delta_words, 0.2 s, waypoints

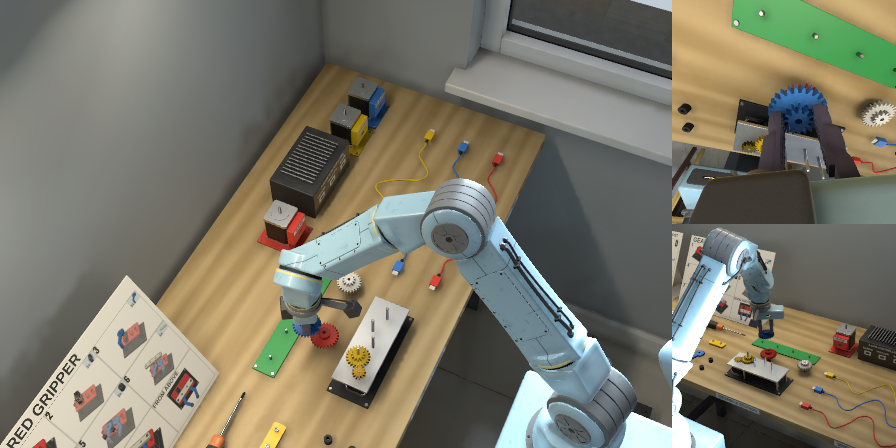R -110 1490 825, -2 100 1, -9 -1 100, 26. Camera 1603, -3 81 58, 100 4 0

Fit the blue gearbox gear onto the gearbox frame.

R right 39 up 11 near 8 cw 10 close 26
